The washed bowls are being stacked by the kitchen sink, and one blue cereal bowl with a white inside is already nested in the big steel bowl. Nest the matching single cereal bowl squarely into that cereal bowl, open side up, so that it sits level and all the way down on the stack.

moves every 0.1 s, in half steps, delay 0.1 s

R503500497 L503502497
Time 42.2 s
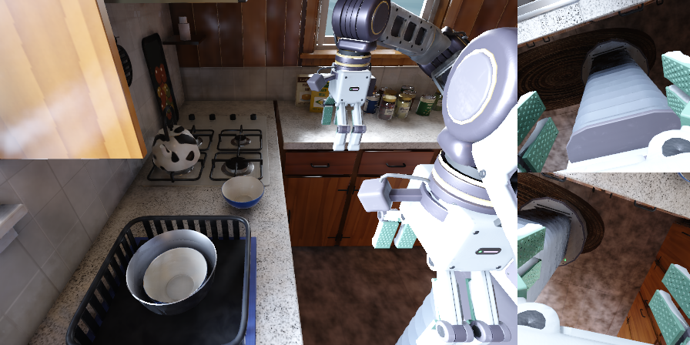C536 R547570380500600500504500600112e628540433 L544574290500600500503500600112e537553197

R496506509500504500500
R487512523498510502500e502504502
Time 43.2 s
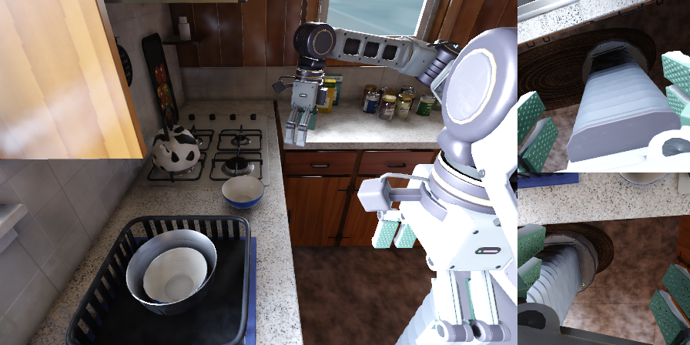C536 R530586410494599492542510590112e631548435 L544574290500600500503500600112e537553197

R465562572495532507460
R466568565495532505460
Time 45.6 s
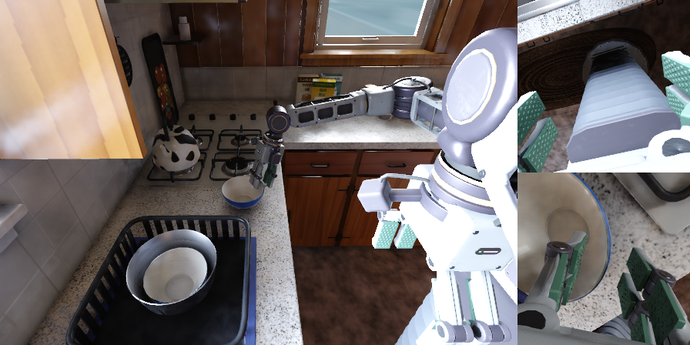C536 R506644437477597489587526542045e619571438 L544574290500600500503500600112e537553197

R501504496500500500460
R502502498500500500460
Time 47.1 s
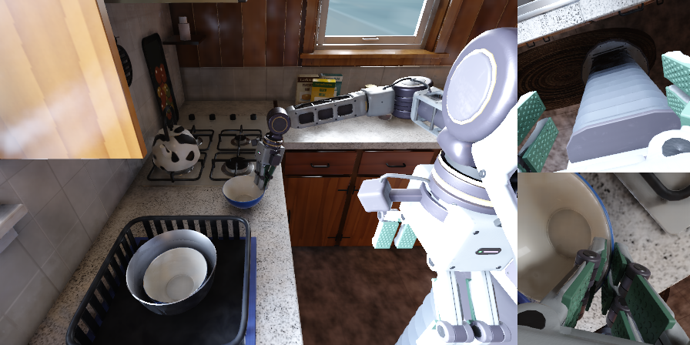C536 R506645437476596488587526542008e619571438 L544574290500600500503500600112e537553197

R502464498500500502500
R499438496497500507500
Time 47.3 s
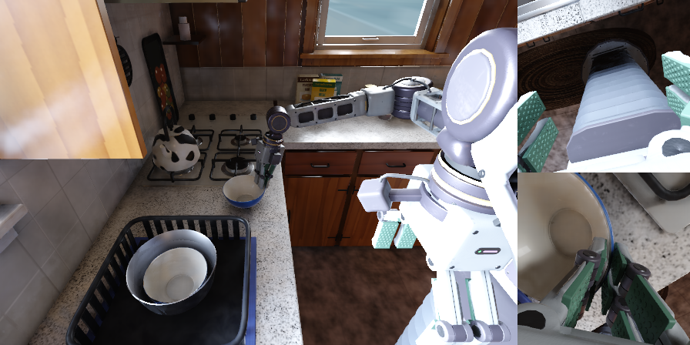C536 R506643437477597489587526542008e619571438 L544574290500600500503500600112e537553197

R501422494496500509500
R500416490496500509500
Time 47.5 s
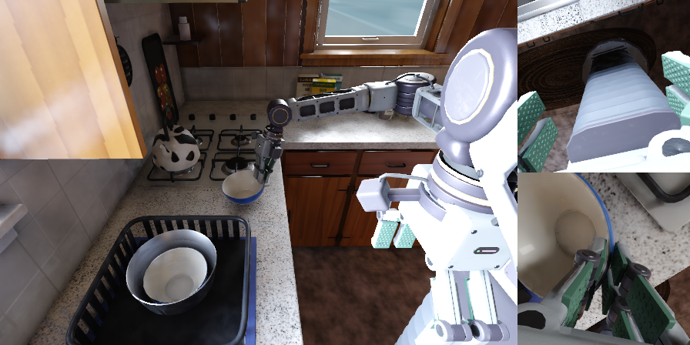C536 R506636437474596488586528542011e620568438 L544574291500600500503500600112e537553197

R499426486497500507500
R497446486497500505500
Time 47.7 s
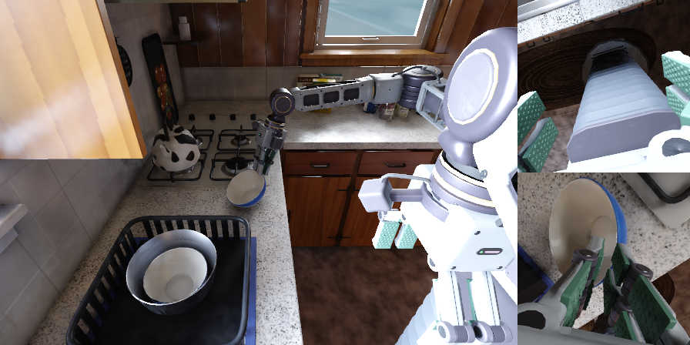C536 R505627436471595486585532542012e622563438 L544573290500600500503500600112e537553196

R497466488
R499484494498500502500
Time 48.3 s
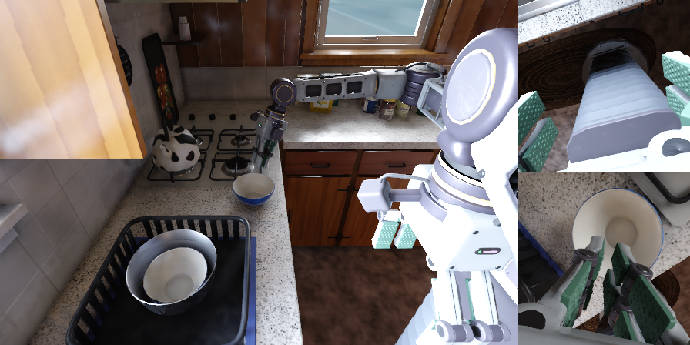C536 R504620434469594485584534541011e623561438 L544574290500600500503500600112e537553197

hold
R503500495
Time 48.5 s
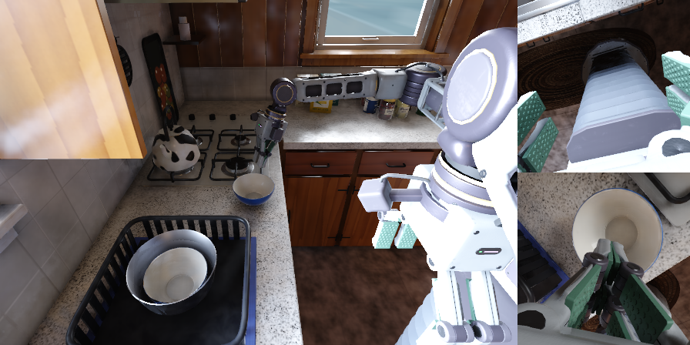C536 R504620434469594485584534541000e623561438 L544574290500600500503500600112e537553197

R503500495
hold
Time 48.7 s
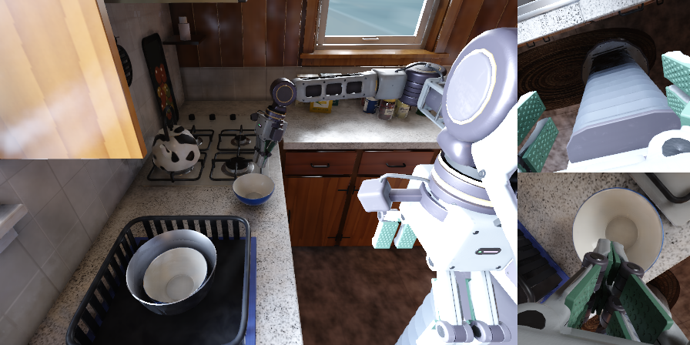C536 R504620434469594485585534541000e623561438 L544574290500600500503500600112e537553197

hold
R520506506502500498540
R537516516502500498540
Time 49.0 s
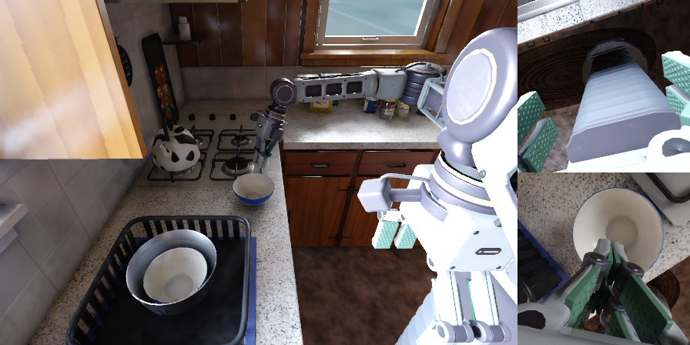C536 R504620434469594485585534541000e623561438 L544574290500600500503500600112e537553197

R548528524503500495540
R556540528503500493539
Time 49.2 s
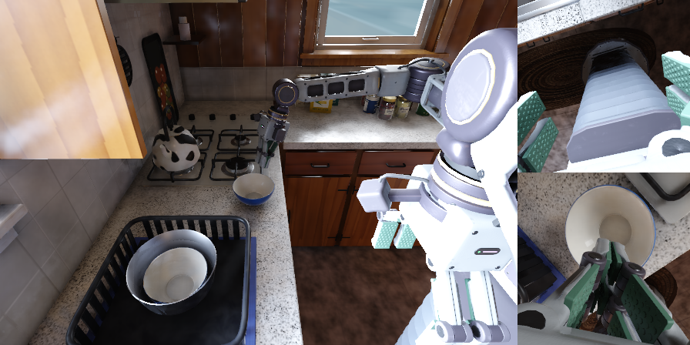C536 R508622436471594486585533541007e626557437 L544574290500600500503500600112e537553197

R544554523503500493500
R527564512503500495500
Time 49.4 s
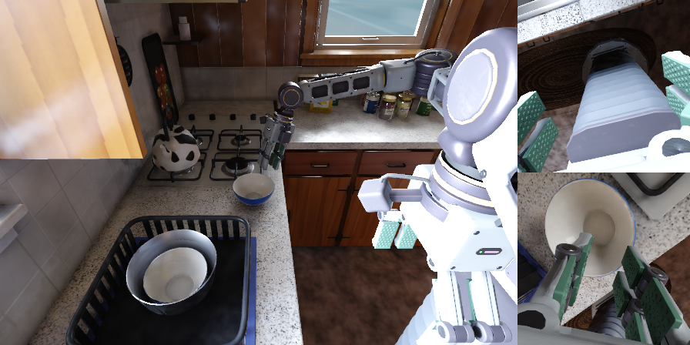C536 R514626439473595487586530542044e628552436 L544573290500600500503500600112e537553196

R513564503503500495500
R499550496503500495500
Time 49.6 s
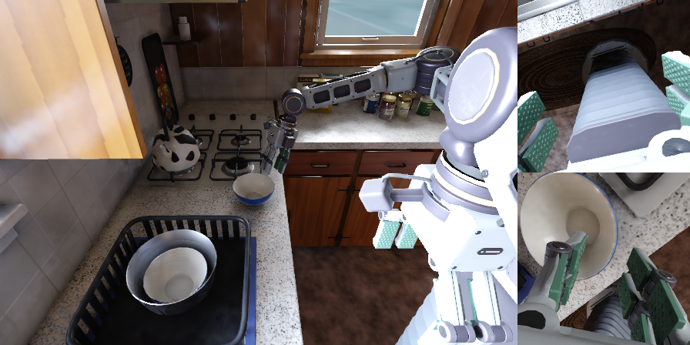C536 R517633441475596488586528542046e628552436 L544573290500600500503500600112e537553196

R496538493
R496530493
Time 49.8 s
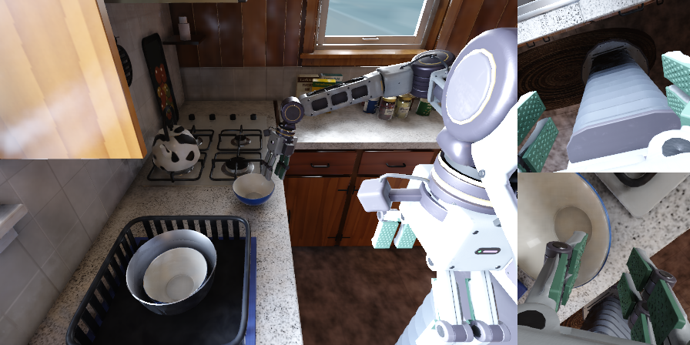C536 R517639441477597488587526542046e627555437 L544574290500600500503500600112e537553196

R497520497
R497514497500500500460
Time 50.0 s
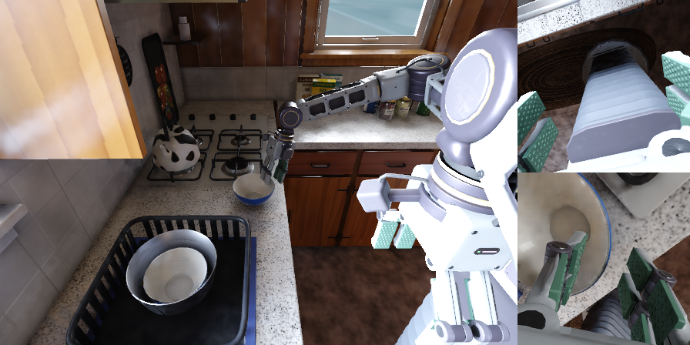C536 R516643440477597489587526542046e625557437 L544574290500600500503500600112e537553197

R500506498500500500460
R502502498500500500460
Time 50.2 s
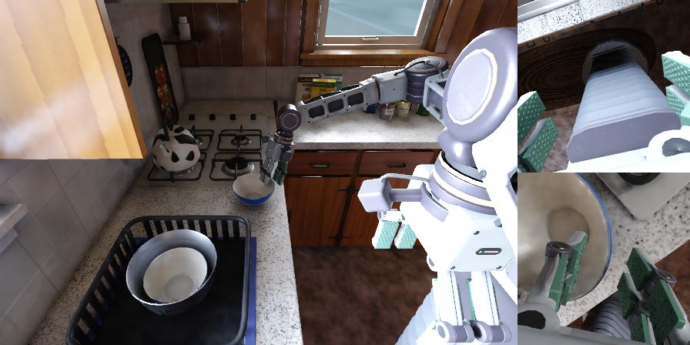C536 R515644440477597488587526542042e625559437 L544573290500600500503500600112e537553196

R502500498502500500473
hold
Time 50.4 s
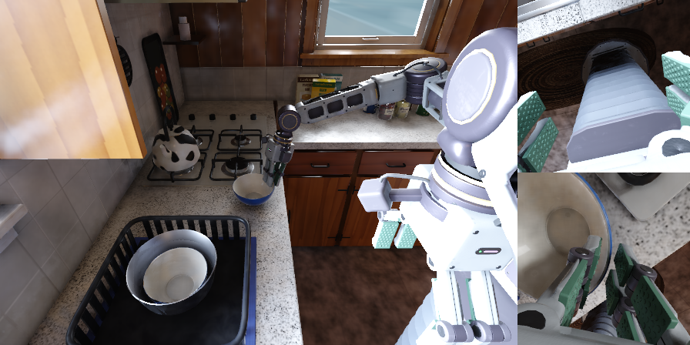C536 R515645440477597488587526542008e625559437 L544574290500600500503500600112e537553196

hold
R503502497500500500500
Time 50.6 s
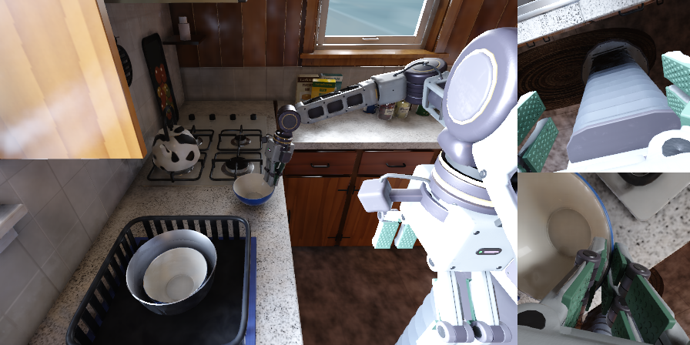C536 R515644440477597489587525542008e625559437 L544573290500600500503500600112e537553196

hold
hold
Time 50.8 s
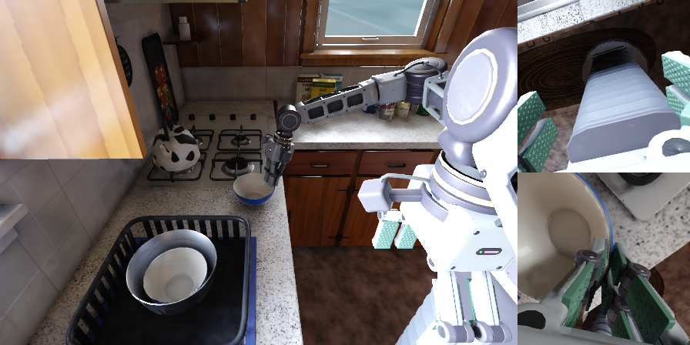C536 R515645440477597488587526542008e625559437 L544574290500600500503500600112e537553196

R502484498
R502466498500500502500
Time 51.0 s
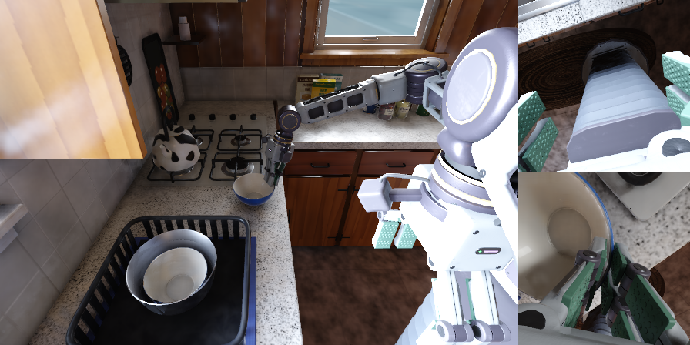C536 R515645440477597488587526542008e625559437 L544574290500600500503500600112e537553197

R499440496497500507500
R501422496496500509500
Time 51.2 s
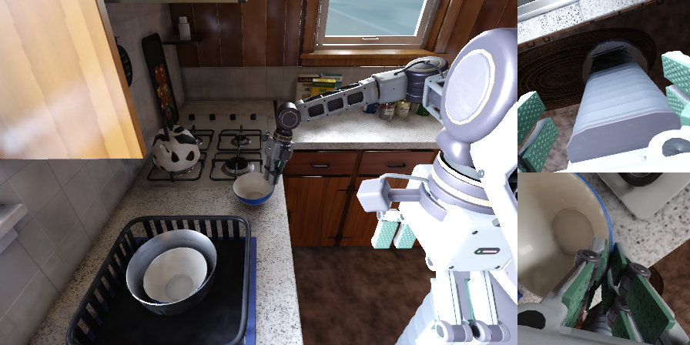C536 R515642440477597489587525542008e625557437 L544574290500600500503500600112e537553196

R498414492496500509500
R495422489496500509500
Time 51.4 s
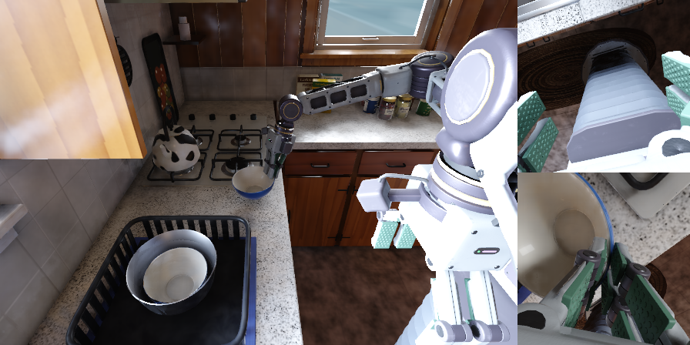C536 R515633440474596487586528542008e627553436 L544574290500600500503500600112e537553196

R493442489497500507500
R494462491
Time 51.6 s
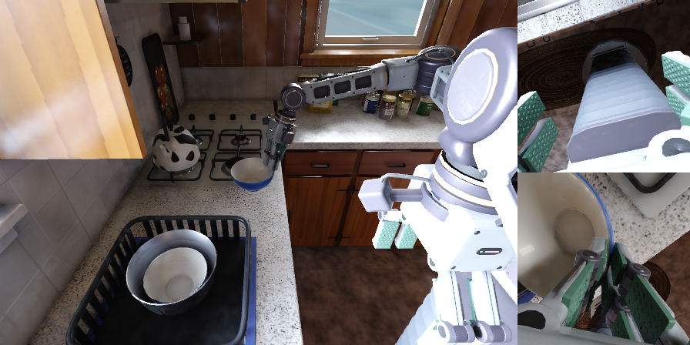C536 R514624439472595486585531542008e629550436 L544573290500600500503500600112e537553196

R499482494499500504500
R502494498
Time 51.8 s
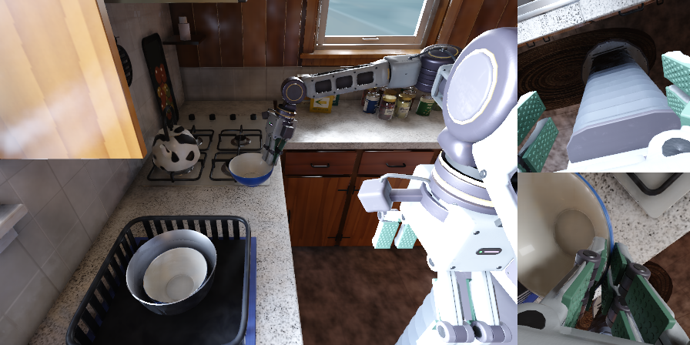C536 R513620438471595486585532542008e630550436 L544574290500600500503500600112e537553196

hold
R503498497
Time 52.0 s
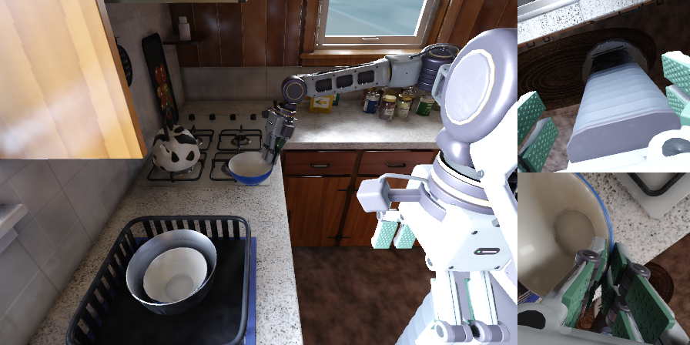C536 R513620438470594486585533541008e630549436 L544574290500600500503500600112e537553197

R503496495
R496482484498502502500
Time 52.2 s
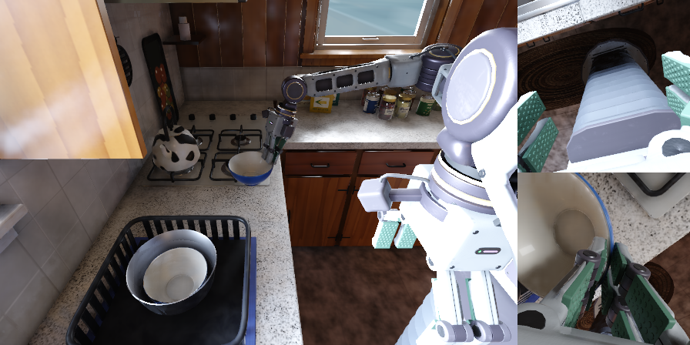C536 R513619438470594486585533541008e630549436 L544574290500600500503500600112e537553197

R489466468
R475454442498504502500
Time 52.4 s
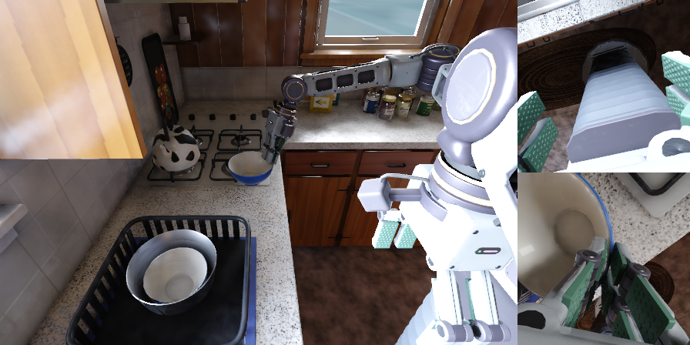C536 R513618437470594486585534541008e630549436 L544574290500600500503500600112e537553196

R467452426498506502500
R470464433498506502500
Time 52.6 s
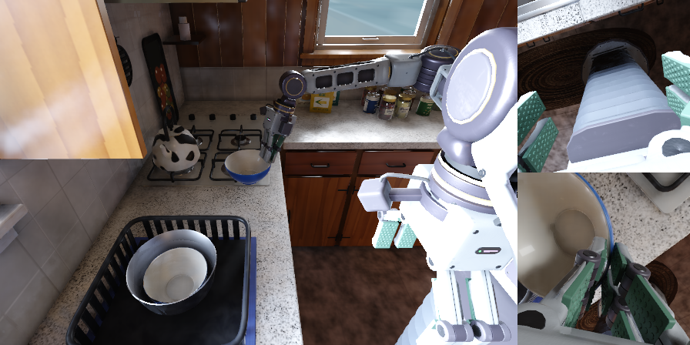C536 R510613431469594486585534540008e629551436 L544573290500600500503500600112e537553196

R476478448
R482484455498502502500
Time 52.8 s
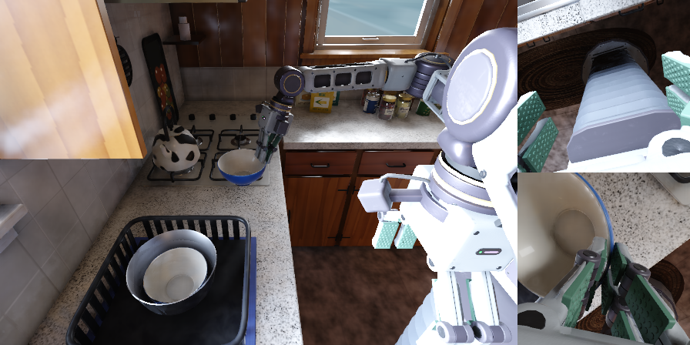C536 R506609424469594487587533537008e625556437 L544574290500600500503500600112e537553196

R484486456498504502500
R482488455
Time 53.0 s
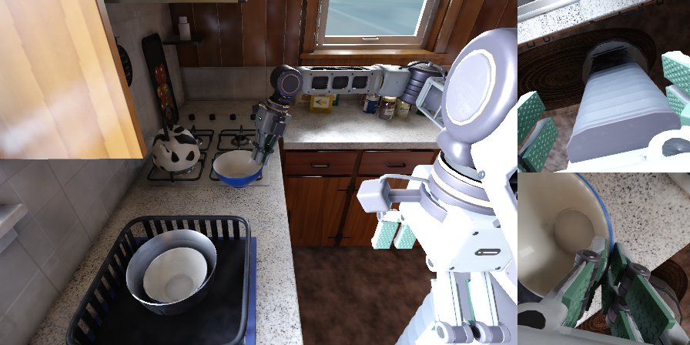C536 R504607419469594487587534536008e622562438 L544574290500600500503500600112e537553197

R478490448498504502500
R474492440498504502500
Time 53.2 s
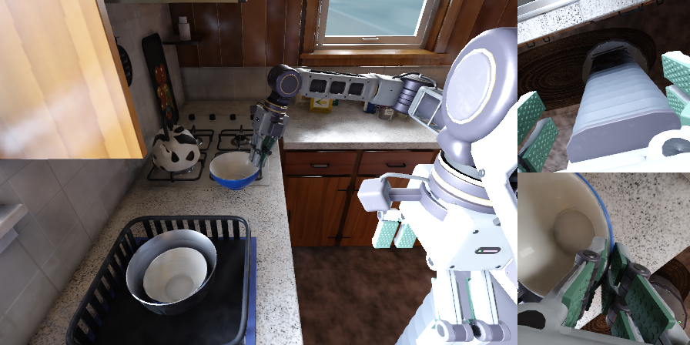C536 R502606414469594487587534535008e617572438 L544573290500600500503500600112e537553197

R473494434499504504500
R465496420499504504500
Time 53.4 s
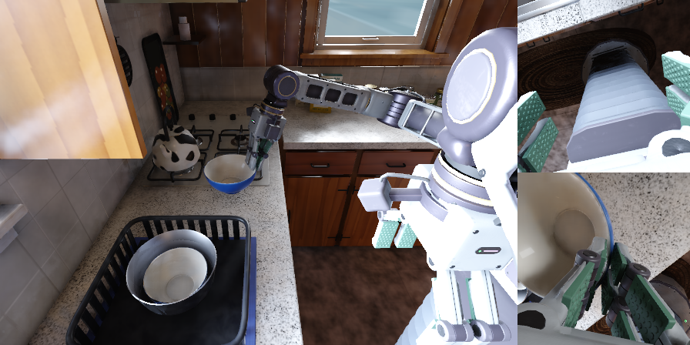C536 R499606408469594488588534533008e611582436 L544574290500600500503500600112e537553197

R458496405498506502500
R455498400498506502500
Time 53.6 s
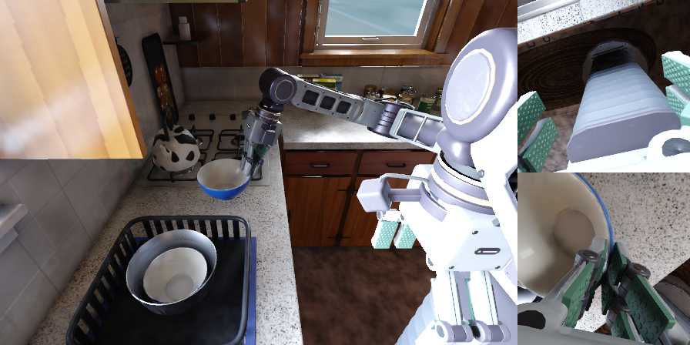C536 R495605400468594489589534531008e603589434 L544574290500600500503500600112e537553197

R454500398498506502500
R456502397498506502500
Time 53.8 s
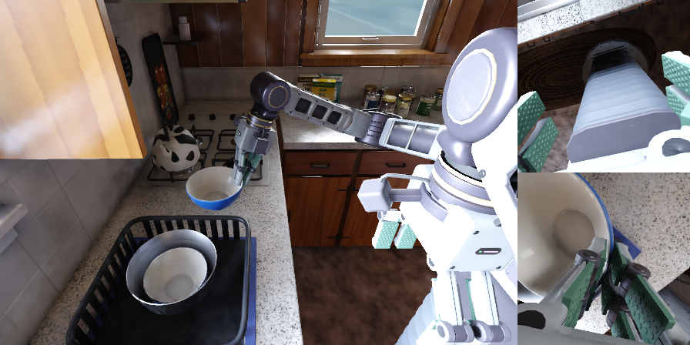C536 R489605389467594490589534529008e593595429 L544574290500600500503500600112e537553197

R457502401499506504500
R457500401499506504500
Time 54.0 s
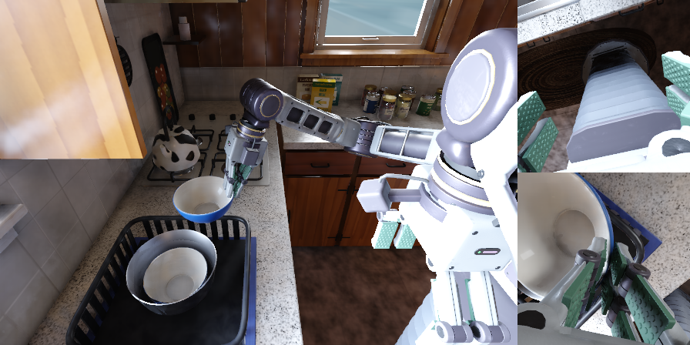C536 R484606378468594490590534526008e583598423 L544574290500600500503500600112e537553197

R456500403497506503500
R459502409497506505500
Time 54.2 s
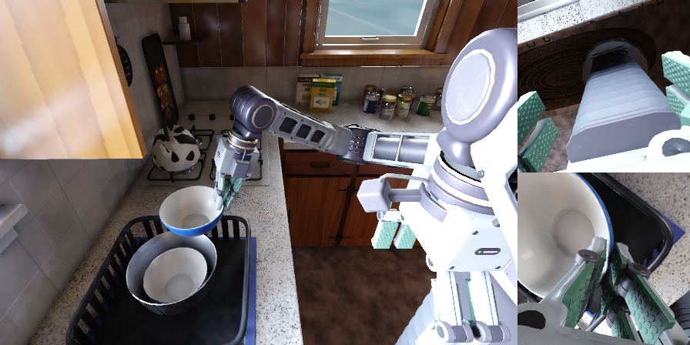C536 R478606367467594491591534524008e575600416 L544574290500600500503500600112e537552197

R465506420499504504500
R477506442498504502500
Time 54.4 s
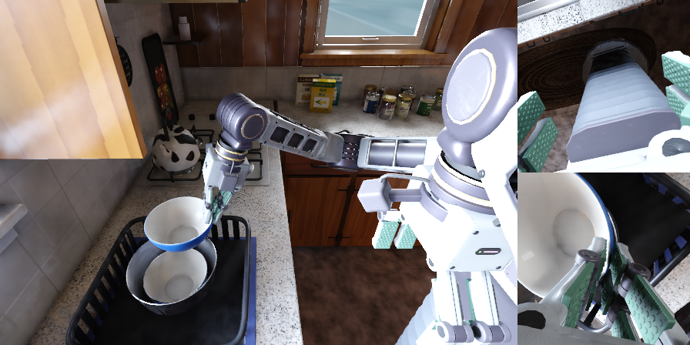C536 R473606357466594492591535521008e567602409 L544574290500600500503500600112e537552197

R488502464
R496500484
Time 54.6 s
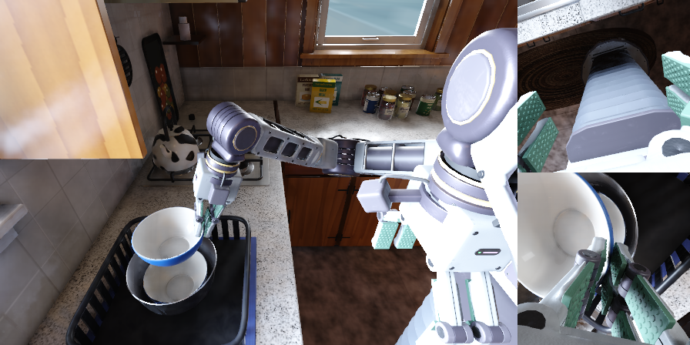C536 R470607350466594492592535520008e563602404 L544574290500600500503500600112e537552197

R503500493
Re496492501
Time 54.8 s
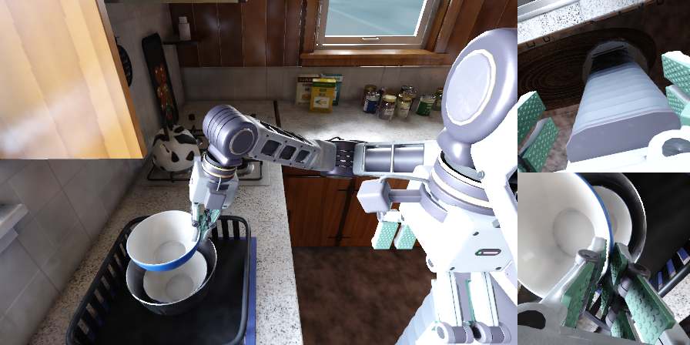C536 R469607348466594492592535519008e562602403 L544574290500600500503500600112e537552197

hold
R502498500
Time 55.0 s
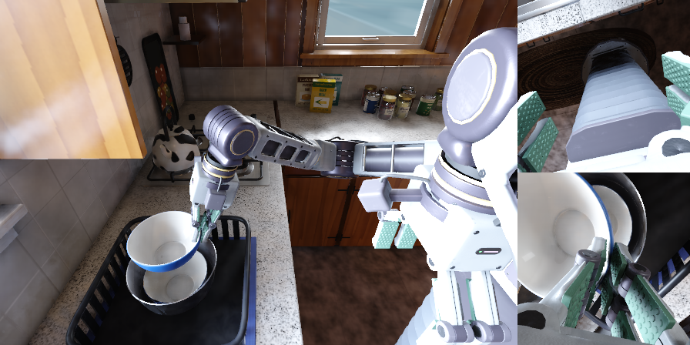C536 R469607348466594492592535519008e562602403 L544574290500600500503500600112e537552197

hold
hold
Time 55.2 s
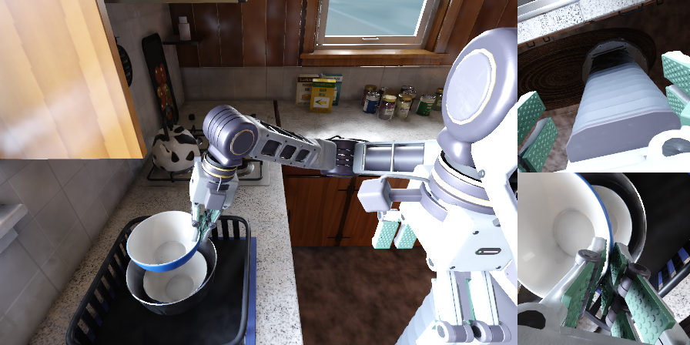C536 R469607348466594492592535519008e562602404 L544574290500600500503500600112e537552197

R502520498502500500500
R498544498503500495500
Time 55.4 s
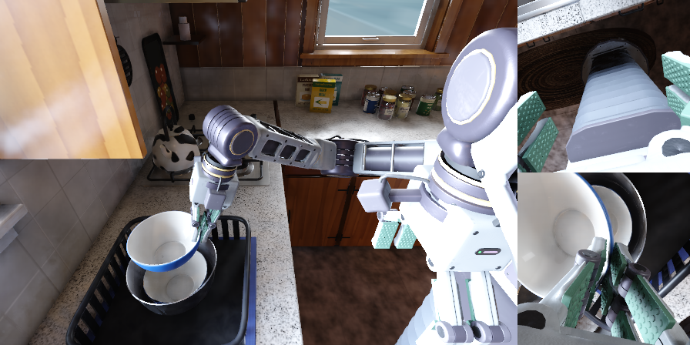C536 R469608348466594492592535519008e562602404 L544574290500600500503500600112e537552197

R497564497502500489500
R497570497501500487500
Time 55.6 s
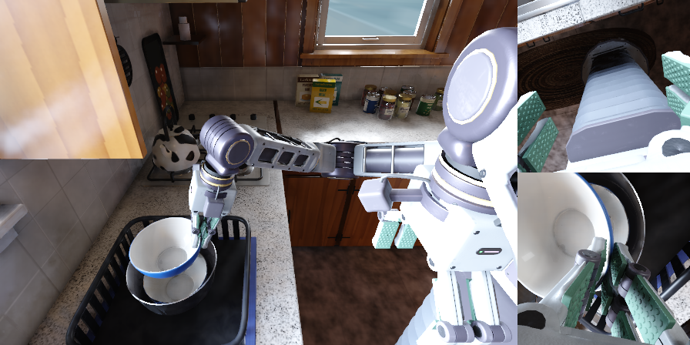C536 R468614348469595493593531520008e562603403 L544573290500600500503500600112e537552197

R499564496502500489500
R501550496503500493500
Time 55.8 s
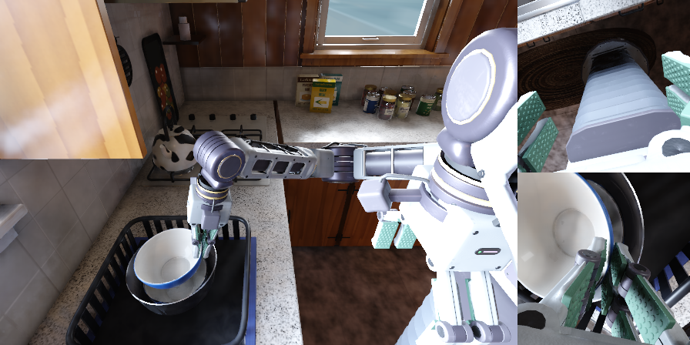C536 R468622348475597493595526520008e562605401 L544574290500600500503500600112e537552197

R503538497502500498500
R502528500
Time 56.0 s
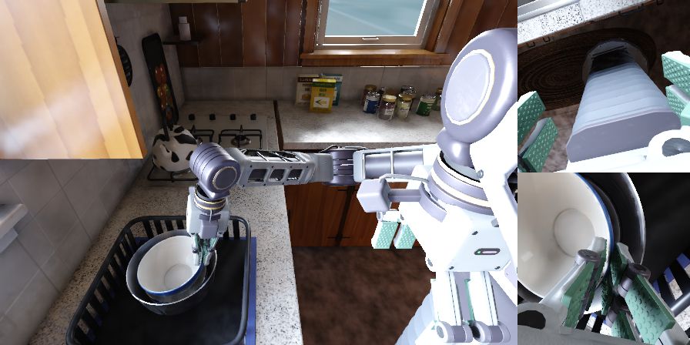C536 R468628348478597494595523520008e562607400 L544574290500600500503500600112e537552197

R504520499
R508516500500500500500
